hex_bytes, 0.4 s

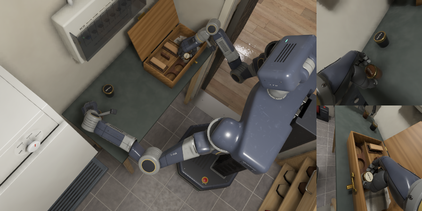R 201 1201 772, 0 100 0, -97 0 -25, 33, tips 15 22 124, 21 69 126, 5 70 126, -12 63 121, -28 65 109. L -280 1210 421, 0 100 0, 38 0 -93, 62, tips 15 -8 125, 21 -85 125, 4 -86 125, -12 -86 122, -27 -88 110. Base. Camera 2120, 3 93 36, 100 -3 0

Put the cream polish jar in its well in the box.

8017FF81D800800800D048148008008008008008037F27F58008008008008008008007FF81480080080059F800800800800800800800800800800800800800800800800800800
